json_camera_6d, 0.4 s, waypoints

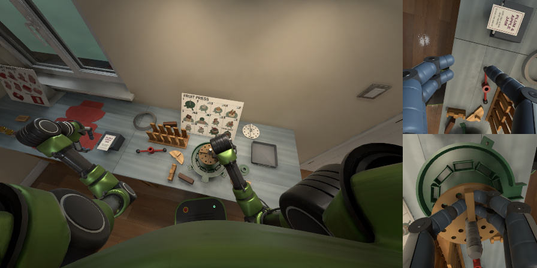R 92 116 785, -2 58 81, -21 79 -57, 6, tips 0 -11 144, 12 11 146, -12 11 146. L -561 45 665, -17 49 85, 8 -86 51, 44, tips 0 31 145, 12 -29 146, -12 -30 147. Base. Head -6 59. Camera 908, 0 -51 -86
{"right": {"position": [0.092, 0.116, 0.785], "rotation": [0.977, 0.185, -0.107, -0.213, 0.791, -0.573], "gripper": 0.006, "thumb": [0.000, -0.011, 0.144], "index": [0.012, 0.011, 0.146], "middle": [-0.012, 0.011, 0.146]}, "left": {"position": [-0.561, 0.045, 0.665], "rotation": [-0.982, -0.152, -0.110, 0.075, -0.857, 0.510], "gripper": 0.044, "thumb": [0.000, 0.031, 0.145], "index": [0.012, -0.029, 0.146], "middle": [-0.012, -0.030, 0.147]}, "base": [0.000, 0.000, 0.000], "head": [-0.101, 1.029]}

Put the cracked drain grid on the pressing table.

{"right": {"position": [0.085, 0.068, 0.704], "rotation": [0.977, 0.185, -0.106, -0.212, 0.789, -0.576], "gripper": 0.000, "thumb": [0.000, 0.011, 0.132], "index": [0.012, -0.006, 0.137], "middle": [-0.012, -0.007, 0.137]}, "left": {"position": [-0.561, 0.046, 0.665], "rotation": [-0.982, -0.152, -0.110, 0.075, -0.857, 0.510], "gripper": 0.043, "thumb": [0.000, 0.031, 0.145], "index": [0.012, -0.029, 0.146], "middle": [-0.012, -0.030, 0.147]}, "base": [0.000, 0.000, 0.000], "head": [-0.101, 1.029]}
